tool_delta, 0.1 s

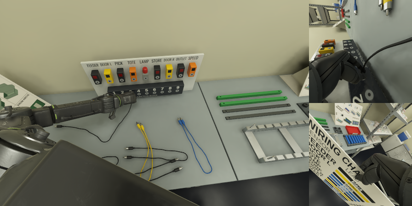R 759 260 -139, -16 98 -10, 80 19 56, 0, tips 13 33 104, 18 43 105, 3 43 104, -11 42 102, -23 41 92. L -134 625 480, -8 67 74, -99 0 -11, 2, tips 12 -28 104, 14 -48 106, 6 -38 53, -9 -36 47, -19 -35 42. Base. Head 23 54. Camera 1533, 0 81 58, 100 0 0

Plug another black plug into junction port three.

R500499499t502530483i498479488m501492495r501497498l500500500 L499500502500500500501t500501500i500499500r501501500l500500500 B500500500
